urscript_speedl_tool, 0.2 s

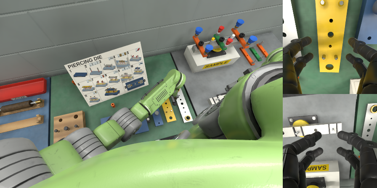R 464 609 265, 0 100 0, -98 0 -18, 29, tips 18 -23 147, 18 22 146, -18 22 146, -18 -23 147. L 155 792 301, 0 100 0, -97 0 -24, 68, tips 19 42 147, 18 -43 147, -18 -43 147, -18 43 147. Base. Head -13 67. Camera 834, 0 92 39, 100 0 0

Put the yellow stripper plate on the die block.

speedl(in_tool([0.002, 0.001, -0.001, 0.00, 0.00, 0.00]), a=5) # right
rq_move(196) # right
set_thumb([0.000, 0.000, 0.000]) # right
set_index([0.000, 0.000, 0.000]) # right
set_middle([0.000, 0.000, 0.000]) # right
set_ring([0.000, 0.000, 0.000]) # right
speedl(in_tool([0.078, -0.001, -0.002, 0.00, 0.00, 0.00]), a=5) # left
rq_move(118) # left
set_thumb([0.000, 0.000, 0.000]) # left
set_index([0.000, 0.000, 0.000]) # left
set_middle([0.000, 0.000, 0.000]) # left
set_ring([0.000, 0.000, 0.000]) # left
set_base([0.000, 0.000, 0.00])
set_head([0.00, 0.00])
